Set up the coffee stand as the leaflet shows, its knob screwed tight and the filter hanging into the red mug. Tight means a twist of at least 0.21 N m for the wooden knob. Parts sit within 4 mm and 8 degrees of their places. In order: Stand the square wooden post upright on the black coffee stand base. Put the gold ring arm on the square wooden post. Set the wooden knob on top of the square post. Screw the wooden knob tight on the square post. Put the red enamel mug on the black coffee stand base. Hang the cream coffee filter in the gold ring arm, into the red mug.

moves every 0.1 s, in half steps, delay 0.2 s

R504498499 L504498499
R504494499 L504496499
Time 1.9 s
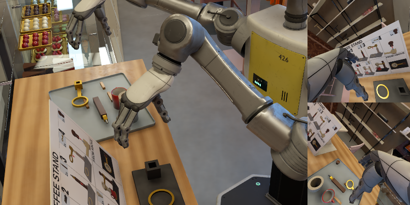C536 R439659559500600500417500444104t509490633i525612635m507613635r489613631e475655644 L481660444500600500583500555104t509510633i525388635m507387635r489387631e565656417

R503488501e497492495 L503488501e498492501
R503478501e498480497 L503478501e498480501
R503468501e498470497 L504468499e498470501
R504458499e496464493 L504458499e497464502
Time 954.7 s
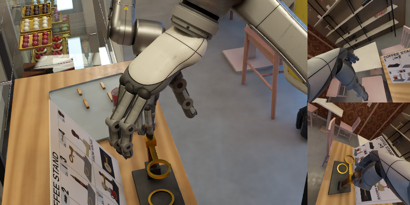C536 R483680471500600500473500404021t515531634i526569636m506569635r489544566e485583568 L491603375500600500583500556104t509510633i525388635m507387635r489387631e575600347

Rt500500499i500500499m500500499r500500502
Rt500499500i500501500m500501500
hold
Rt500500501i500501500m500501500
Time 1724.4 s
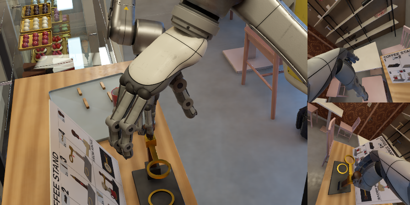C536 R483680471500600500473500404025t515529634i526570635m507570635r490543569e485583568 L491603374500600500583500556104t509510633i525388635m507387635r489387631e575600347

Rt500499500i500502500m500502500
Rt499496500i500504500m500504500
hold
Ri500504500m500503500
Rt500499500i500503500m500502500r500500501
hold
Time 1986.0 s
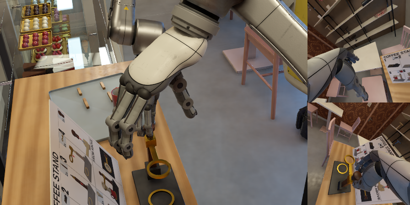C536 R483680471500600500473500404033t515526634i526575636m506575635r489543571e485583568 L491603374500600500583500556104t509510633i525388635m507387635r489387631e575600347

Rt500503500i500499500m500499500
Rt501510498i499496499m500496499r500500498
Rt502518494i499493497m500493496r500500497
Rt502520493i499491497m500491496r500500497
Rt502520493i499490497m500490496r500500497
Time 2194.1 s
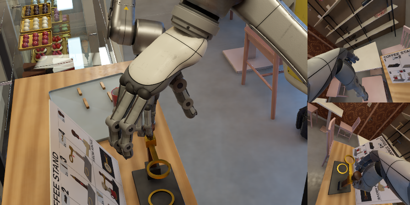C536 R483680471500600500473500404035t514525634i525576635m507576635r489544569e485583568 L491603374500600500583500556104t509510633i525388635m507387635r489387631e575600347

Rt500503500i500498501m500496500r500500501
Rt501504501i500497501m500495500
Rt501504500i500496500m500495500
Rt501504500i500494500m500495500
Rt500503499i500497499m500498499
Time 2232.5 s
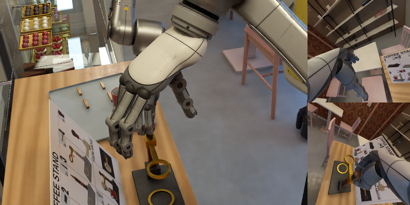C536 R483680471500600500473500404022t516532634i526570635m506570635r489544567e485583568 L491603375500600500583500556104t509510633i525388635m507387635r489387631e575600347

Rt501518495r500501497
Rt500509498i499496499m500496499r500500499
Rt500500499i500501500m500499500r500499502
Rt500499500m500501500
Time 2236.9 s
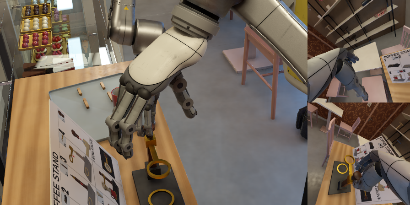C536 R483680471500600500473500404034t514526634i525576635m507576635r489543571e485583568 L491603374500600500583500556104t509510633i525388635m507387635r489387631e575600347

Rt501504500i500496500m500496500
Rt501505500i500494500m500494500
Rt501507498i500497499m500497499
Rt501515496i499494498m500494497r500500497
Rt502521493i499492497m499492496
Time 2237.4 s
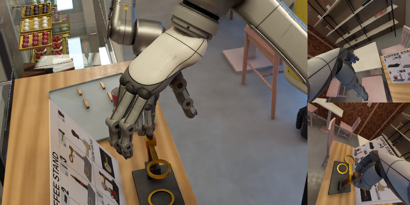C536 R483680471500600500473500404025t515530635i525571636m507571636r489543571e485583568 L491603375500600500583500556104t509510633i525388635m507387635r489387631e575600347

Rt501519494r500500497
Rt501519494i499492498m499491497r500500497
Rt501519494r500500497
Rt501514496i499494499m500494498r500500497
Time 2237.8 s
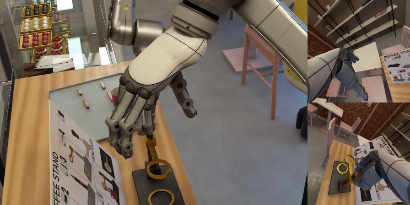C536 R483680471500600500473500404022t516532634i526570635m506570635r489543568e485583568 L491603375500600500583500556104t509510633i525388635m507387635r489387631e575600347

Rt501514496r500501497
Rt500514496r500501497
Rt500507498i500497499m500497499r500500499
Rt500501500i500500499m500499500r500499502
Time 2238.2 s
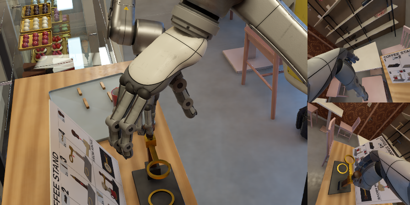C536 R483680471500600500473500404022t516532634i525570635m506570635r489544564e485583568 L491603375500600500583500556104t509510633i525388635m507387635r489387631e575600347

Rt500499500i500501500m500501500
hold
Ri500501501m500501500
Rt500500499i500502500m500502500
Rt500497500i500504500m500504500
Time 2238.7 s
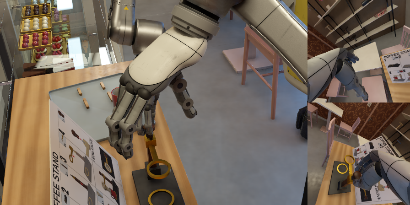C536 R483680471500600500473500404027t515529634i526572635m506572635r489543565e485583568 L491603374500600500583500556104t509510633i525388635m507387635r489387631e575600347

Rt499496500
hold
Ri500501500m500501500r500500503
Ri500501500m500501500r500500504
Ri500501500r500500504
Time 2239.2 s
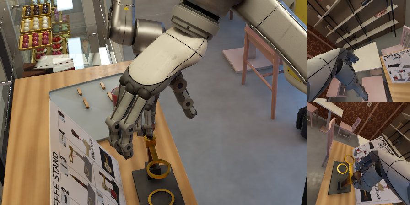C536 R483680471500600500473500404033t514526634i526575635m506575635r489543565e485583568 L491603374500600500583500556104t509510633i525388635m507387635r489387631e575600347

Ri500501500r500500503
hold
Rt501503500i500497500m501497500
Rt501505500i500495500m501496500r500500501
Rm500496500
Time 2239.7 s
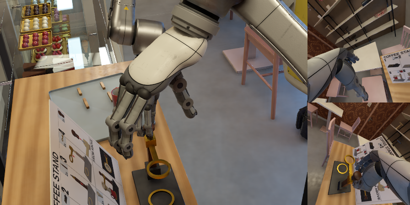C536 R483680471500600500473500404034t514526634i526576635m506576635r489543571e485583568 L491603374500600500583500556104t509510633i525388635m507387635r489387631e575600347

Rt501504500i500495500m500496500
Rt499500500i499500500m499500500
Rt500506498i499498499m500498499r500500499
Rt501516496i499494498m500494498r500500497
Rt502523493i499489497m500490496
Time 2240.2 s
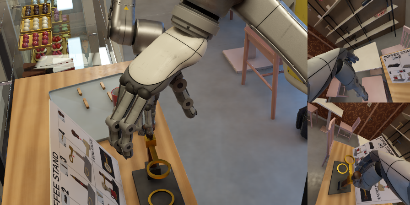C536 R483680471500600500473500404026t515529634i525571635m506572635r489543571e485583568 L491603375500600500583500556104t509510633i525388635m507387635r489387631e575600347

Rt502521493r500500497
Rt502522493i499489497m499489496r500500497
Rt502522493r500500497
Rt502522493r500500497
Rt502521493r500501497
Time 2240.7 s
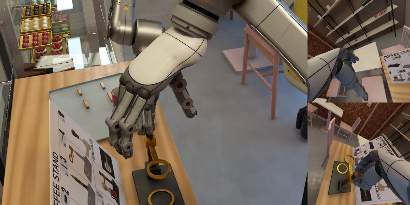C536 R483680471500600500473500404022t516532633i526569635m507570634r489543567e485583568 L491603375500600500583500556104t509510633i525388635m507387635r489387631e575600347

Rt501511497i499495498m500495498r500500499
Rt500501500i500501500m501500500r500500502
Rt500499500m500501500
Ri500501500m500501500
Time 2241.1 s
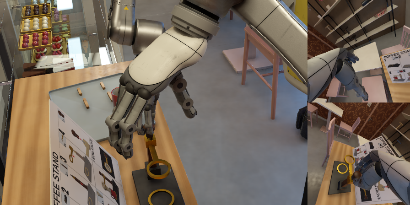C536 R483680471500600500473500404023t515531634i526570635m506570635r489543565e485583568 L491603375500600500583500556104t509510633i525388635m507387635r489387631e575600347

Rt500500499i500501500m500501500
Rt500500499i500501500m500501500
Rt499497500i500504500m500504500
Rt499496500
hold
Ri500502500r500500502
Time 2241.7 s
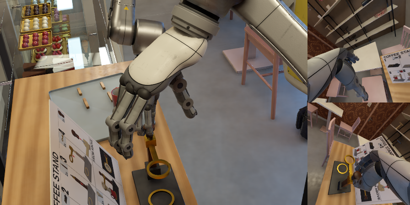C536 R483680471500600500473500404031t515527634i526574635m506574635r489544566e485583568 L491603374500600500583500556104t509510633i525388635m507387635r489387631e575600347

Rm500501500r500500503
Rr500500504
hold
Ri500501501m501501501r500500502
Rt500502501i500498501m501498501
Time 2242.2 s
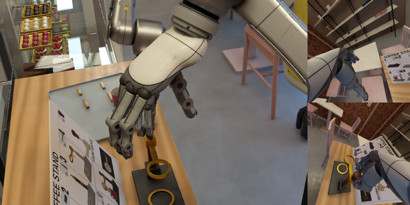C536 R483680471500600500473500404034t514525633i526576635m506576635r489543569e485583568 L491603374500600500583500556104t509510633i525388635m507387635r489387631e575600347

Rt500503500i500496500m501496500
Rt501504501i500494500m500494500
Rt501504500i500494500m500494500
Rt501504500
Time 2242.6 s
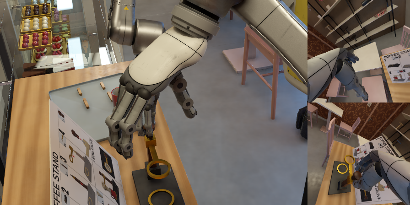C536 R483680471500600500473500404029t515528634i526572635m507572635r489543571e485583568 L491603374500600500583500556104t509510633i525388635m507387635r489387631e575600347

Ri499498499m500498499
Rt501511497i499496498m499495497r500500498
Rt501518494i499493497m499492496r500500497
Rt501516495i499493498r500500497
Rt501513497m500494498r500500497
Rt500513497r500500497
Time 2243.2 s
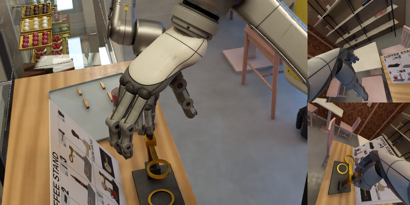C536 R483680471500600500473500404022t515531634i526569635m506570635r489544569e485583568 L491603375500600500583500556104t509510633i525388635m507387635r489387631e575600347

Rt500514496r500500497
Rt500513496r500500497
Rt500507498i500497499m500497499r500500499
Rt500499500i500499500m500499500r500500502
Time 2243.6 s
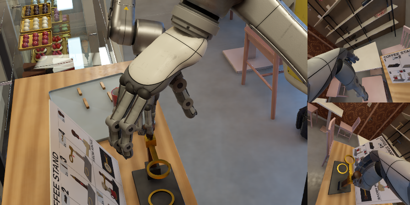C536 R483680471500600500473500404022t515531634i526569635m507570635r489544565e485583568 L491603375500600500583500556104t509510633i525388635m507387635r489387631e575600347

Ri500501500m500501500
hold
Rt500500499i500501500m500501500
Rt500499500i500502500m500502500
Rt499496500i500504500m500505500
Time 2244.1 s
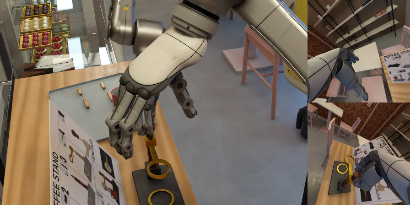C536 R483680471500600500473500404027t515529633i526571635m507571635r489544567e485583568 L491603374500600500583500556104t509510633i525388635m507387635r489387631e575600347

Ri500504500
Ri500503500r500500501
Ri500502500r500500503
Ri500502500m500501500r500500503
Rr500500503
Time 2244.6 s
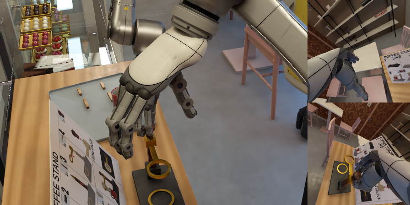C536 R483680471500600500473500404034t514525634i526575635m507576635r489543568e485583568 L491603374500600500583500556104t509510633i525388635m507387635r489387631e575600347

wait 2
Rt500503500i500497500m500497500r500500501
Rt501504500i500496500m500495500
Ri500496500
Rt501503500i500496500m500495500
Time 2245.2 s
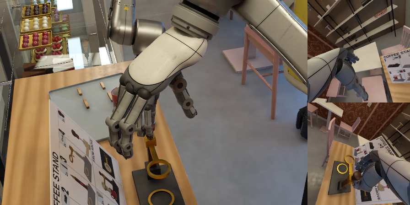C536 R483680471500600500473500404035t514525634i526576635m507576635r489543571e485583568 L491603374500600500583500556104t509510633i525388635m507387635r489387631e575600347

Rt500503500i500496500
hold
Rt500503499i499500500
Rt501510498i499497499m500495498r500500497
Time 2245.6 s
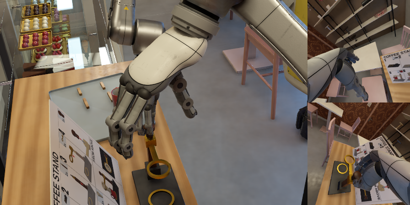C536 R483680471500600500473500404025t515529634i526570635m507570635r489543571e485583568 L491603374500600500583500556104t509510633i525388635m507387635r489387631e575600347

Rt501516496i499494498m500493497
Rt501516496i499493498m500492497r500500497
Rt501517495i499491498m500490497r500500497
Rt501517495r500500497
Rt501517495r500500497
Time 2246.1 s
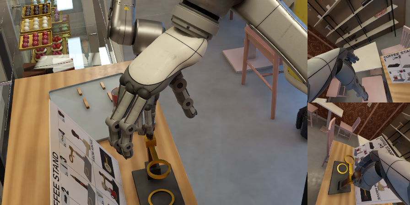C536 R483680471500600500473500404022t515531634i525569635m507570635r489544568e485583568 L491603375500600500583500556104t509510633i525388635m507387635r489387631e575600347

Rt501516496i499493498m499491497r500501497
Rt501515496i499494498m499492497r500501497
Rt500508498i499497499m500496498r500500499
Rt500501500i500500501m501500500r500499502
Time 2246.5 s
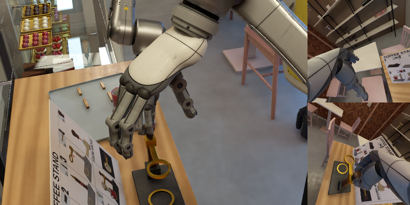C536 R483680471500600500473500404022t515531634i526569635m507569635r489544564e485583568 L491603374500600500583500556104t509510633i525388635m507387635r489387631e575600347

Rt500499500i500501500m501501500
hold
Rt500499500i500501500m500501500
Ri500501500m500501500
Rt499496500i500505500m500505500
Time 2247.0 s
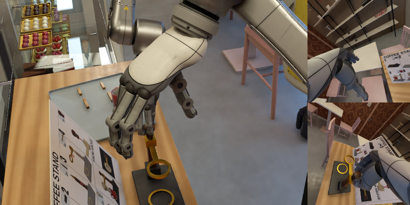C536 R483680471500600500473500404026t515529634i526571636m507571636r489543566e485583568 L491603374500600500583500556104t509510633i525388635m507387635r489387631e575600347

Rt499494500i500506500m500506500r500500503
Rt499496500r500500504
Rt500499500r500500504
Rr500500503
hold
